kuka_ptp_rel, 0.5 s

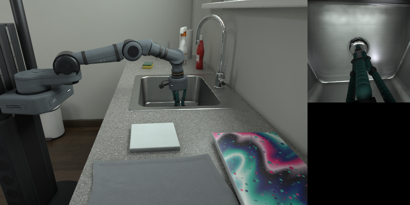R joints -13 -12 74 38 -22 75 -47, 704 261 779, 8 2 -100, 78 -62 5, 19. Torso joints 706. Base. Camera 713 -845 1300, -13 91 -39, 99 13 -2

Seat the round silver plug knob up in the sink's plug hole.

PTP_REL {A1 -1.04, A2 1.59, A3 2.41, A4 -2.96, A5 0.01, A6 1.36, A7 -1.17}
GRIP(0.6)
